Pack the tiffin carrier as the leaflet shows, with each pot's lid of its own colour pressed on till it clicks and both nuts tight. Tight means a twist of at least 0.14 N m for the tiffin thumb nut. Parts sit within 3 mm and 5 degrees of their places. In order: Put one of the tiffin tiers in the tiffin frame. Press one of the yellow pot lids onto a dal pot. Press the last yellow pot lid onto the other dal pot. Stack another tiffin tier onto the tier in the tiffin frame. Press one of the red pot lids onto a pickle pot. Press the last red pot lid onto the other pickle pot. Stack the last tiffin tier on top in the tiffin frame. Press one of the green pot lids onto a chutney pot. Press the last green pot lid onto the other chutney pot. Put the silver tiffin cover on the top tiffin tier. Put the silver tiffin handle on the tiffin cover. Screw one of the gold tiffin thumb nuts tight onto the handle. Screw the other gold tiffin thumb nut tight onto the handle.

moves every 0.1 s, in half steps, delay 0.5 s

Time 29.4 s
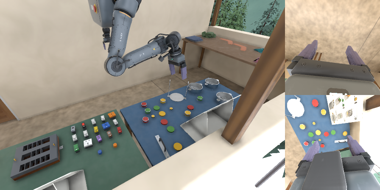C537 R553609436523597492544482412094e463579414 L393648688500600500588500548094e397517640

B507488451
B508486443
B509484435
B510482430
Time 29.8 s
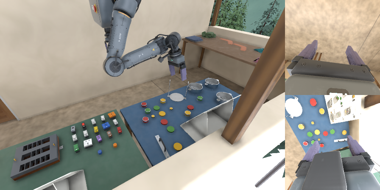C537 R551609430523597491539482410094e461579412 L404648690500600500590500543094e406517642

B510482427
B510481425
B510481424
B510481426
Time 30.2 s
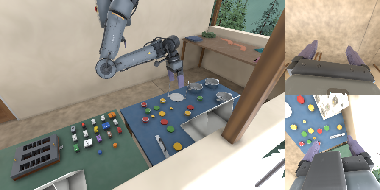C537 R543609409521597487523482404094e450579407 L443648690500600500596500527094e436517643

B510483429
B510484434
B509485440
B507487448
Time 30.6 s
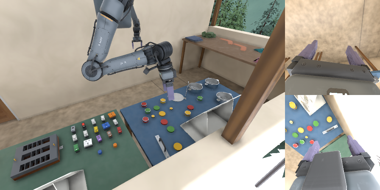C537 R526609384518597483500482402094e436579404 L495648680500600500600500504094e477517636

B506490458
B505492468
B503495478
B501498490
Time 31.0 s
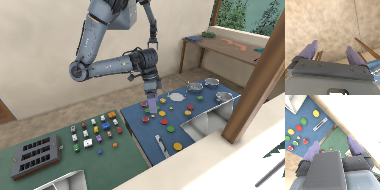C537 R507609365514597480480483404094e423579403 L538648662500600500599500483094e511517622

B501499494
B503499488
B507499477
B510498466
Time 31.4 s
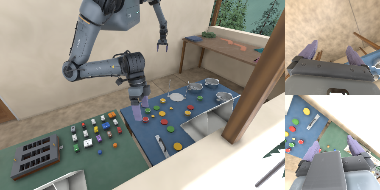C537 R496609357512597478470482406094e416579404 L558648649500600500596500473094e527517613

B512497455
B514496446
B517495439
B519495433
